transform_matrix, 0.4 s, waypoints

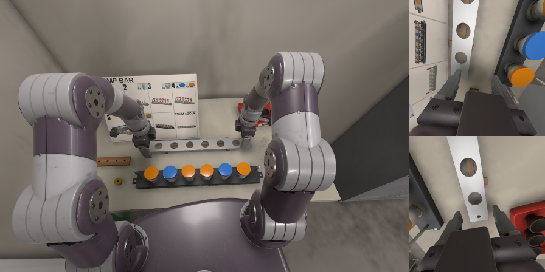R 416 -265 66, 1 0 -100, 99 -14 1, 71. L 422 139 98, -2 0 -100, -99 14 2, 71. Base. Camera 13 -14 739, 55 -10 -83, -19 -98 0
right matrix: 0.140 0.990 0.010 0.416 0.990 -0.140 0.001 -0.265 0.002 0.009 -1.000 0.066; gripper: 0.071
left matrix: -0.138 -0.990 -0.019 0.422 -0.990 0.138 -0.002 0.139 0.005 0.018 -1.000 0.098; gripper: 0.071
base: 0.000 0.000 0.000

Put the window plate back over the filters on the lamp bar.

right matrix: 0.140 0.990 0.009 0.416 0.990 -0.140 0.001 -0.265 0.003 0.008 -1.000 0.065
left matrix: -0.138 -0.990 -0.009 0.473 -0.990 0.138 -0.001 0.141 0.003 0.009 -1.000 0.064
